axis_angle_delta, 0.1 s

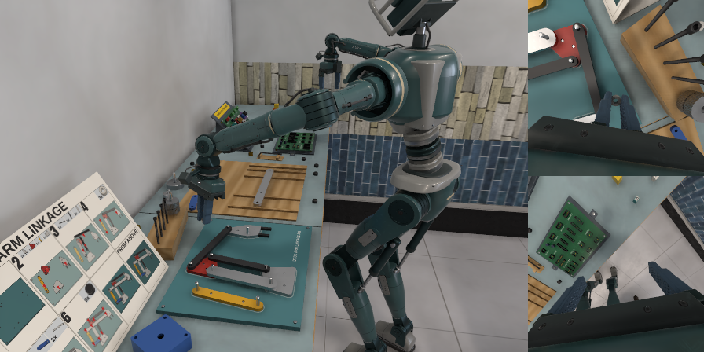R 539 -269 238, 0 0 -100, 0 -100 0, 110. L 265 696 81, 1 18 -98, 100 -8 -1, 16. Base. Camera -527 1272 652, 63 -65 -42, -72 -69 -1

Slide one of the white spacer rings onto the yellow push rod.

right position: -0.1 0.3 0.2; rotation: -0.83 -0.47 0.29 0.3
left position: -0.2 0.3 -0.2; rotation: -0.85 -0.52 0.09 0.3; gripper: 1.0
base: -1.3 2.2 5.1
